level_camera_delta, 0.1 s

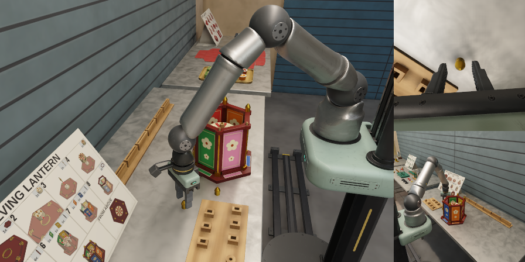R -42 659 683, 0 100 -1, -55 0 84, 42. Base. Camera 1514, 0 52 86, 100 0 0

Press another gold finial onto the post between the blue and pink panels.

R500515499500500500500 B500500500
